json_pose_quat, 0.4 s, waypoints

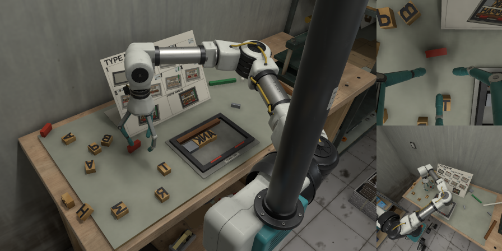R 524 -64 85, 0 0 -100, -52 -85 0, 61, tips 0 -37 199, 32 19 199, -32 19 200. Base. Camera -118 355 854, 53 -52 -67, -66 -75 5
{"arm": {"position": [0.524, -0.064, 0.085], "rotation": [0.001, -0.963, 0.270, 0.002], "gripper": 0.061, "thumb": [0.000, -0.037, 0.199], "index": [0.032, 0.019, 0.199], "middle": [-0.032, 0.019, 0.200]}, "base": [0.000, 0.000, 0.000]}

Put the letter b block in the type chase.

{"arm": {"position": [0.585, -0.018, 0.084], "rotation": [0.001, -0.993, 0.121, -0.002], "index": [0.031, 0.018, 0.199]}}
